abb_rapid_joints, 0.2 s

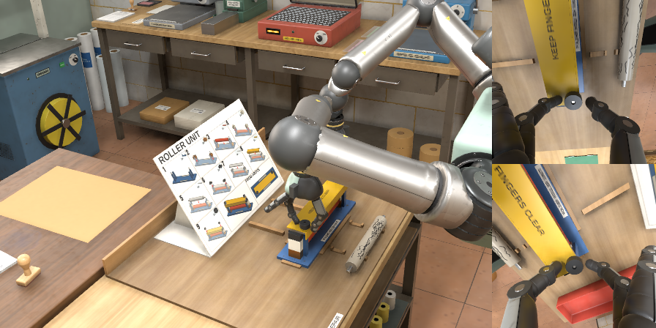R joints 131 21 -132 110 -54 27 -162, 505 -126 983, 0 0 -100, 91 -41 0, 36, tips 0 -28 145, 23 101 131, 0 26 146, -23 103 129. L joints 118 31 -111 116 -74 19 163, 467 128 982, 0 0 -100, -98 18 0, 35, tips 0 27 145, 23 -103 129, 0 -26 146, -23 -102 130. Torso joints 700. Base. Camera -54 1201 1825, 47 -73 -49, -86 -51 -5
T_ROB_R: MoveAbsJ [130.7,20.8,-131.6,109.7,-54.4,27.1,-162.0], vmax, fine, tool0;
T_ROB_R: g_MoveTo 35.9;
T_ROB_R: Set_thumb [0.0,-28.0,144.9];
T_ROB_R: Set_index [23.0,100.7,130.9];
T_ROB_R: Set_middle [0.0,25.6,146.4];
T_ROB_R: Set_ring [-23.0,102.6,129.0];
T_ROB_L: MoveAbsJ [118.0,30.9,-110.8,116.0,-74.0,18.6,163.3], vmax, fine, tool0;
T_ROB_L: g_MoveTo 35.5;
T_ROB_L: Set_thumb [0.0,27.3,145.1];
T_ROB_L: Set_index [23.0,-102.8,129.0];
T_ROB_L: Set_middle [0.0,-25.9,146.4];
T_ROB_L: Set_ring [-23.0,-102.3,129.5];
Set_torso [700.1];
Set_base [0.0,0.0,0.0];

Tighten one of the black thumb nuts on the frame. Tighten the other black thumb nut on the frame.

T_ROB_R: MoveAbsJ [130.7,20.8,-131.6,109.7,-54.4,27.2,-162.2], vmax, fine, tool0;
T_ROB_R: g_MoveTo 27.2;
T_ROB_R: Set_thumb [0.0,-23.0,144.9];
T_ROB_R: Set_index [23.0,103.2,128.5];
T_ROB_R: Set_middle [0.0,22.1,146.4];
T_ROB_R: Set_ring [-23.0,102.7,128.9];
T_ROB_L: MoveAbsJ [118.0,30.8,-110.8,116.0,-74.0,18.6,163.2], vmax, fine, tool0;
T_ROB_L: g_MoveTo 25.0;
T_ROB_L: Set_thumb [0.0,21.4,145.1];
T_ROB_L: Set_index [23.0,-102.9,129.2];
T_ROB_L: Set_middle [0.0,-20.9,146.4];
T_ROB_L: Set_ring [-23.0,-102.3,129.7];
Set_base [0.1,0.0,0.0];
